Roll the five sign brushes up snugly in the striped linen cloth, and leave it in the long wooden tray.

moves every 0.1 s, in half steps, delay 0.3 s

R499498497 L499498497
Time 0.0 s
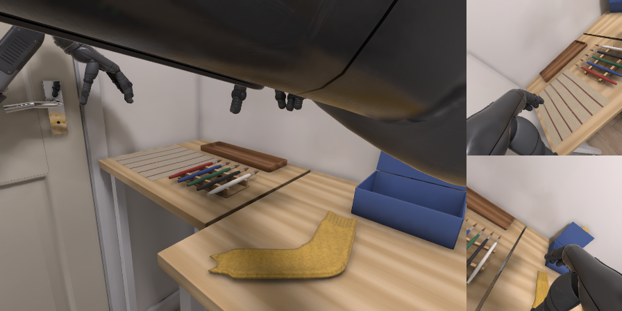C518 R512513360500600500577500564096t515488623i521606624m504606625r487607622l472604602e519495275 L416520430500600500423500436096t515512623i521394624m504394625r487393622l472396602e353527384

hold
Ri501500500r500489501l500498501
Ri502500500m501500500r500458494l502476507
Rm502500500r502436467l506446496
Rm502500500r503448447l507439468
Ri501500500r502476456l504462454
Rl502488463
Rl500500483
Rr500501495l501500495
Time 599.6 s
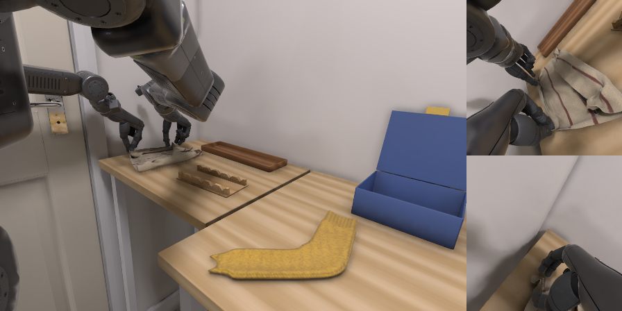C518 R448563479484598510557501582033t515523624i524571625m506571625r490540566l479539560e481510384 L421560450486598513432501427000t514459625i523455624m507452626r490457556l478459551e363500365

Rt500502500i500498500m500498500
Rt500504500i500496500m500496500
Ri500496500m500496500
Rt500504500i500496500m500496500
Rt500503500i500496500m500496500
Rt500503500i500496500m500496500
Rt500503500i500496500m500496500
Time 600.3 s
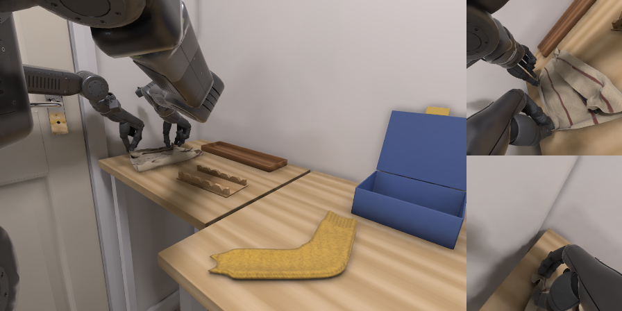C518 R448563479484598510557500582027t515526624i524567625m506568625r490540566l479539560e481510384 L421560450486598513432501427000t514459625i523455624m507452626r490457556l478459551e363500365

Rt500504500i500496500m500495500
Ri500496500m500495500
Rt499504500i500495500m500495500
Rt499504500i500495500m500495500
Rt500504500i500495500m500495500
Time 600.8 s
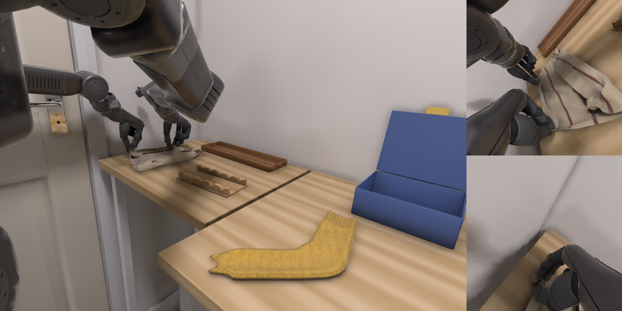C518 R448563479484598510557500582016t516530624i524561625m506562625r490540566l479539560e481510384 L421560450486598513432501427000t514459625i523455624m507452626r490457556l478459551e363500365

Rt500504500i500495500m500495500
Rt500504500i500495500m500495500
Rt500504500i500495500m500495500
Rt500504500i500495499m500495500
Rt500505500i500495499m500495500
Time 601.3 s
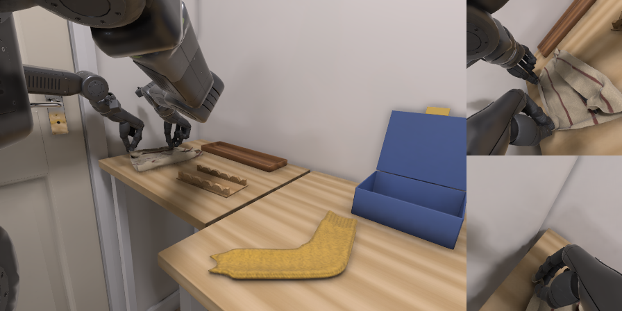C518 R448563479484598510557500582003t515536624i524554625m506554625r490540566l479539560e481510384 L421560450486598513432501427000t514459625i523455624m507452626r490457556l478459551e363500365

Rt500507500
Rt500506499i499499499m500498498
Rt501511497i498496499m499494497r500500499l500500499
Rt501516494i497493497m499491495r500500497l500500497
Rt502519493i497491497m499489495
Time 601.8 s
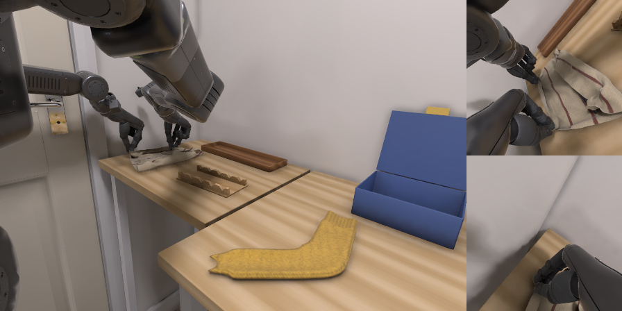C518 R448563479484598510557500582000t515537626i525549625m506550627r490540566l479539560e481510384 L421560450486598513432501427000t514459625i523455624m507452626r490457556l478459551e363500365

Rr500500497
Rr500500497l501500498
Rl501500498
Rr500500497l500500498
Rr500500497l500500498
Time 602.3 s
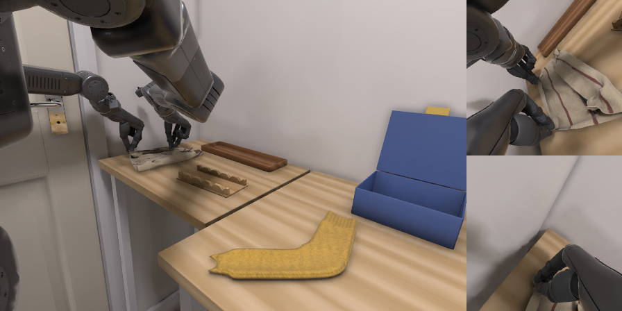C518 R448563479484598510557500582000t515538626i524548625m508550627r490540563l479539557e481510384 L421560450486598513432501427000t514459625i523455624m507452626r490457556l478459551e363500365

Rl500500498
Rr499501497l500501498
Rl500501498
hold
Rr500501499l500501499
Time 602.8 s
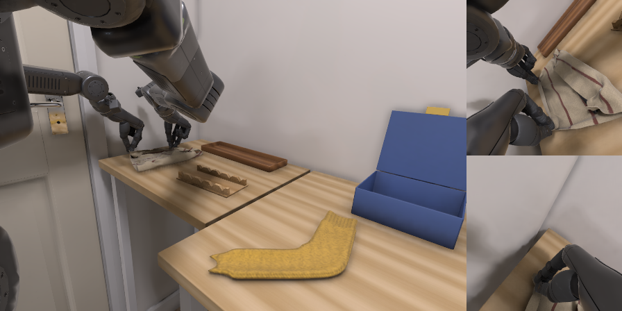C518 R448563479484598510557500582000t516538626i524548625m508549627r491540559l479539554e481510384 L421560450486598513432501427000t514459625i523455624m507452626r490457556l478459551e363500365

Rr500502499
Rl500501499
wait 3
R499490497
R500482496
R502476494
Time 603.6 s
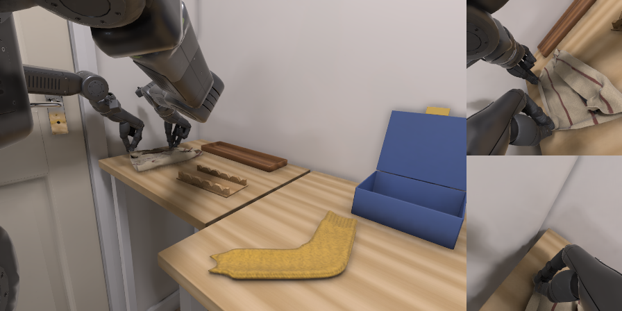C518 R448563479484598510557500582000t516538626i524548625m508549627r490543556l478542551e481510384 L421560450486598513432501427000t514459625i523455624m507452626r490457556l478459551e363500365

R500476493
R502484494
hold
R499496497
hold
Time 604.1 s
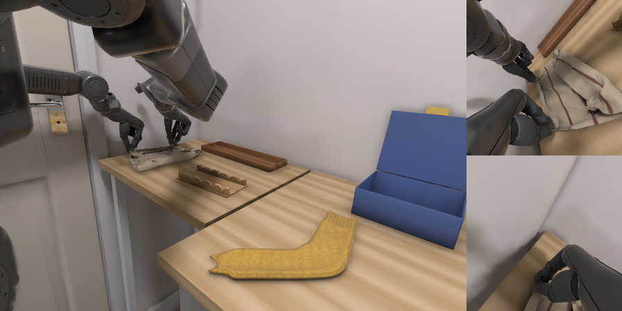C518 R448560478484598511557500582000t516538626i524548625m508549627r490543556l478542551e482510384 L421560450486598513432501427000t514459625i523455624m507452626r490457556l478459551e363500365

hold
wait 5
R503490492 L503490492
R507484488 L507482488
R515474484 L513472482
R517468480 L518466478e493478507
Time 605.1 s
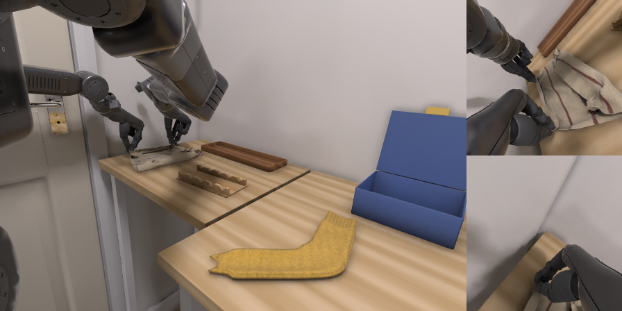C518 R448559478484598510557500582000t516538626i524548625m508549627r490543556l478542551e483510384 L421560449486598513432501427000t514459625i523455624m507452626r490457556l478459551e363500365

R521466478 L522464476e494478506
R523468474 L524466473
R527474472502500501500e544496490 L526472469
R529478469e549496486 L529476469499500502500
R530480467 L530480467
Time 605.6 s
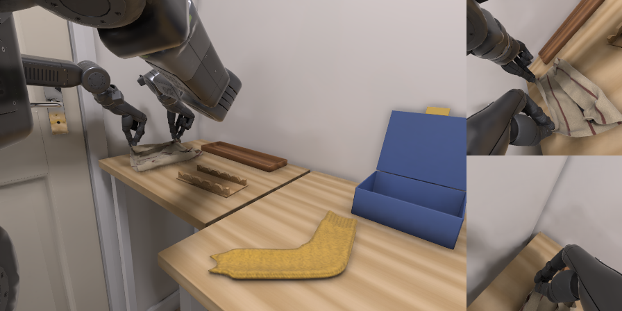C518 R452553474484598511557500582000t516538626i524548625m508549627r490543556l478542551e489509383 L425553445486598514432501427000t514459625i523455624m507452626r490457556l478459551e361496366

R530482467501500503500 L532482468502500501500
R531486470 L530486467502500501500
R531490470 L529490469502500501500
R529494469501500503500 L530494467502500501500
R529500469 L529498469502500501500
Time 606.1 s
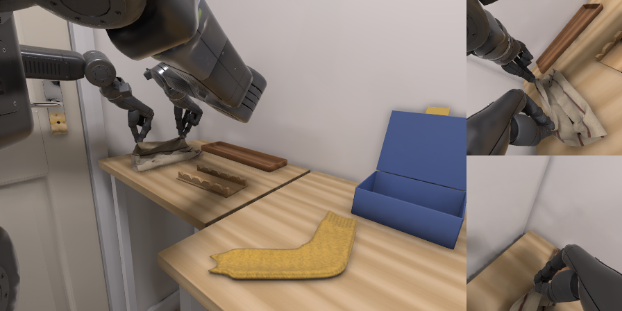C518 R460549467483598512557500582000t516538626i524548625m508549627r490543556l478542551e501509379 L433549438485598514432500427000t514459625i523455624m507452626r490457556l478459551e361494366

R528502470 L529502469501500503500
R527504472502500501500 L527504472501500503500
R523506474 L522508476503500502500
R519508477501500503500 L519508477
R513506482 L514508481502500501500
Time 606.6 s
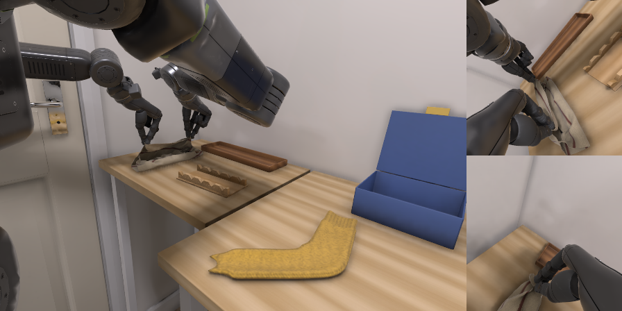C518 R467549461481597513557500582000t516538626i524548625m508549627r490543556l478542551e511510373 L440548431484598515432500427000t514459625i523455624m507452626r490457556l478459551e363494366

R511504486 L511506486
R505500492 L505504492
hold
hold
hold
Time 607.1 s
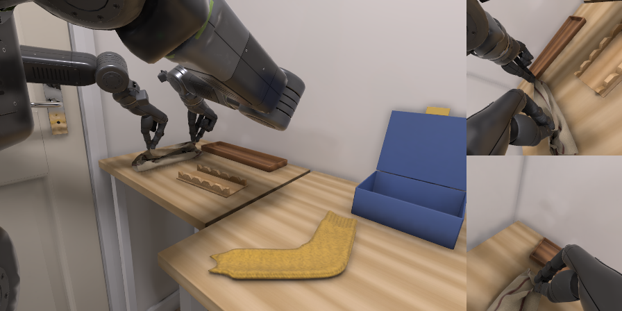C518 R471551457480597513557500582000t516538626i524548625m508549627r490543556l478542551e517511368 L445551427483597516432500427000t514459625i523455624m507452626r490457556l478459551e366495366

hold
R504500493502500501500 L504500493502500501500e507494500
R508504491 L510502488
R511506486502500501500 L515504484
R510504488502500501500 L513506482502500501500
R510504488 L512506484
R509504489502500501500 L510504485502500501500
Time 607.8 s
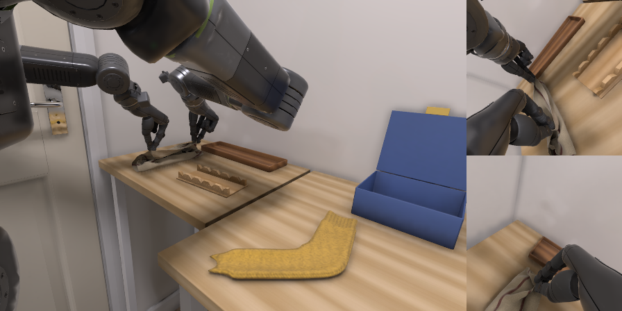C518 R472551456480597514557500582000t516538626i524548625m508549627r490543556l478542551e518511367 L445551427482597517432500427000t514459625i523455624m507452626r490457556l478459551e367495366

R505502492 L506502490
hold
hold
hold
hold
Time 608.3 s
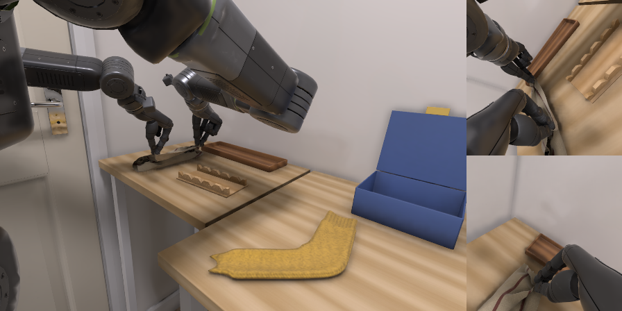C518 R475553454479597515557500582000t516538626i524548625m508549627r490543556l478542551e521511364 L449553424482597518432500427000t514459625i523455624m507452626r490457556l478459551e369496365

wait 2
R500500496 L500500496
R502504494 L502504494
R503510492 L505510492
R503512492 L505512492e510518495
R505514492 L506514490e511524493
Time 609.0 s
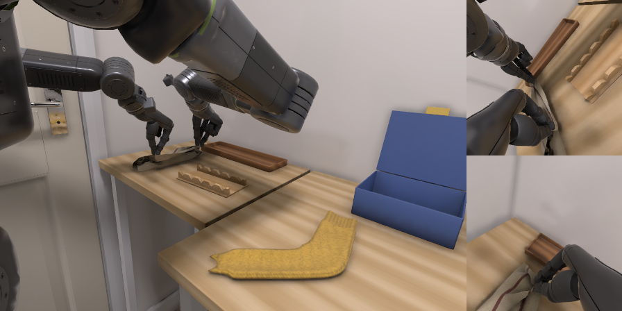C518 R475553453479597515557500582000t516538626i524548625m508549627r490543556l478542551e521511364 L449553423482597518432500427000t514459625i523455624m507452626r490457556l478459551e369496365

R505514492 L505516492e510526492
R504516493 L505516492
R503516495 L503516492
R503516495e505498496 L502516494
R502516494 L500518496
